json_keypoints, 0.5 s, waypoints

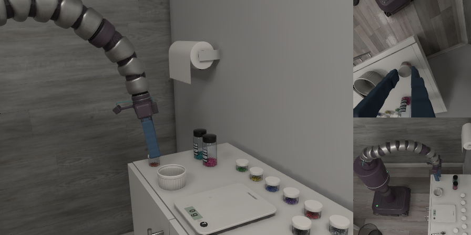R 699 3 42, 13 -14 -98, 29 95 -10, 42. Camera 367 -1017 459, 37 89 -27, 92 -39 -5
{"arm": {"points": [682.6, 19.4, 159.9, 689.6, -26.9, 45.1, 707.4, 32.4, 39.1]}}

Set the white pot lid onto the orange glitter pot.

{"arm": {"points": [679.1, 6.4, 161.0, 689.7, -28.9, 43.6, 705.3, 23.3, 42.0]}}
